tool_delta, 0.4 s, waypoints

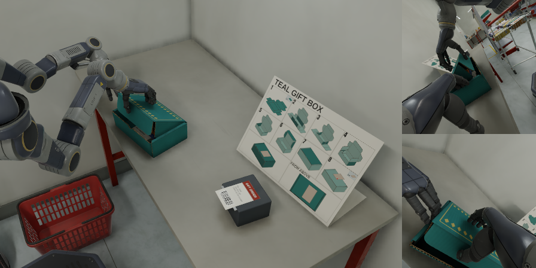R -230 844 1129, 4 100 3, 74 -5 67, 71, tips 15 3 125, 21 89 125, 4 90 125, -12 90 122, -28 90 109. L -335 909 1244, 22 94 -27, -63 35 70, 96, tips 15 12 123, 21 -101 125, 4 -106 125, -13 -107 121, -28 -103 103. Base. Camera 1774, 0 66 75, 100 0 0

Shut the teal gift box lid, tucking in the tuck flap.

R501497518500500500485t499507501i500500501m500500500r500500500l500501500 L502506515493502499491t500500500i500510502m502517502r500500500l500499500 B500500500
